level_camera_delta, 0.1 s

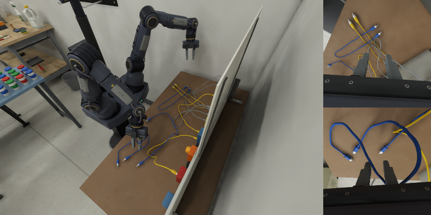R -184 743 364, -12 87 -48, 97 0 -25, 25. L 176 594 990, 1 96 -29, 100 0 3, 34. Base. Camera 1652, -5 76 65, 100 6 0

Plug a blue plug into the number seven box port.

R503497486496518502500 L500500500 B500500500
